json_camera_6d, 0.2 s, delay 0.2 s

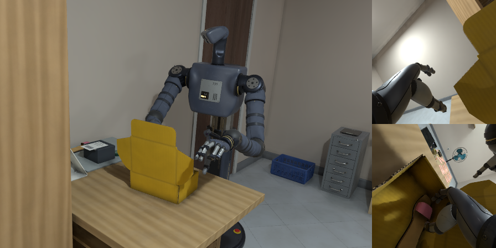R -83 244 1355, -23 97 -4, 87 19 -45, 62, tips 15 8 124, 24 86 125, 6 86 125, -10 40 66, -22 39 60. L 58 143 1141, -49 77 -41, 23 57 79, 90, tips 15 6 125, 24 -99 126, 7 -99 125, -10 -40 66, -21 -39 59. Base. Camera 661, 7 -96 -27
{"right": {"position": [-0.083, 0.244, 1.355], "rotation": [0.427, 0.138, 0.894, 0.875, 0.187, -0.447], "gripper": 0.062, "thumb": [0.015, 0.008, 0.124], "index": [0.024, 0.086, 0.125], "middle": [0.006, 0.086, 0.125], "ring": [-0.010, 0.040, 0.066], "little": [-0.022, 0.039, 0.060]}, "left": {"position": [0.058, 0.143, 1.141], "rotation": [-0.844, -0.290, 0.452, 0.229, 0.567, 0.791], "gripper": 0.090, "thumb": [0.015, 0.006, 0.125], "index": [0.024, -0.099, 0.126], "middle": [0.007, -0.099, 0.125], "ring": [-0.010, -0.040, 0.066], "little": [-0.021, -0.039, 0.059]}, "base": [0.000, 0.000, 0.000]}

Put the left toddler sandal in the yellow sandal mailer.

{"right": {"position": [-0.110, 0.169, 1.369], "rotation": [0.530, 0.142, 0.836, 0.813, 0.194, -0.549], "gripper": 0.062, "thumb": [0.015, 0.008, 0.124], "index": [0.024, 0.086, 0.125], "middle": [0.006, 0.086, 0.125], "ring": [-0.010, 0.040, 0.065], "little": [-0.021, 0.039, 0.060]}, "left": {"position": [0.058, 0.143, 1.141], "rotation": [-0.844, -0.290, 0.452, 0.229, 0.567, 0.791], "gripper": 0.090, "thumb": [0.015, 0.006, 0.125], "index": [0.024, -0.099, 0.126], "middle": [0.007, -0.099, 0.125], "ring": [-0.010, -0.041, 0.067], "little": [-0.021, -0.039, 0.059]}, "base": [0.000, 0.000, 0.000]}
